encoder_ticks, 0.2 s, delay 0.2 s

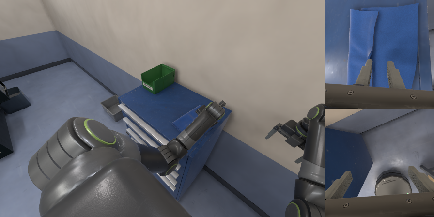R joints 54 -3 67 4 -113 32, 657 -102 1111, 10 2 -99, -27 -96 -5, 110. L joints 31 -1 85 -22 -95 -11, 629 249 1023, 36 35 -86, -14 -90 -42, 28. Torso joints 893. Camera 117 58 1607, 51 50 -70, 70 -72 0
2660,2016,2815,2094,766,2407,110,2399,2038,3018,1797,972,1928,28,893

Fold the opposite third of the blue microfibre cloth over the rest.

2661,2016,2814,2093,766,2407,110,2391,2032,3020,1942,957,1992,28,893
